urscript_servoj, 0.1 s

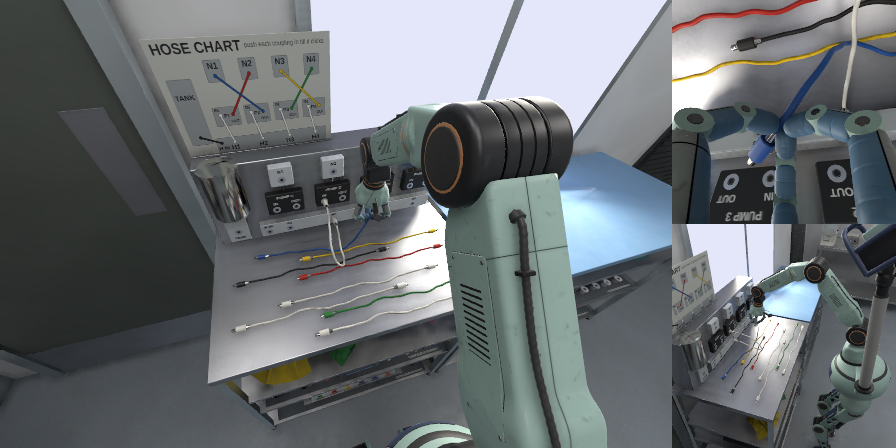R joints 5 31 87 -3 46 -51, 582 -59 151, 16 -6 -98, 66 75 7, 3, tips 0 -14 132, 7 5 132, -4 4 132. Torso joints 291. Base. Head -15 45. Camera 50 189 696, 68 -18 -71, -26 -97 0
servoj([0.0816, 0.5334, 1.5206, -0.0484, 0.8011, -0.8925])
rq_move(250)
set_thumb([0.000, -0.014, 0.132])
set_index([0.007, 0.005, 0.132])
set_middle([-0.004, 0.004, 0.132])
set_torso([0.291])
set_base([0.000, 0.000, 0.0000])
set_head([-0.2618, 0.7843])

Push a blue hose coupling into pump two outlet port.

servoj([0.0616, 0.4871, 1.5621, -0.0253, 0.8010, -1.1690])
rq_move(255)
set_thumb([0.000, -0.008, 0.129])
set_index([0.001, 0.000, 0.126])
set_middle([0.002, -0.002, 0.126])
set_base([0.000, 0.000, 0.0001])
set_head([-0.2637, 0.7841])
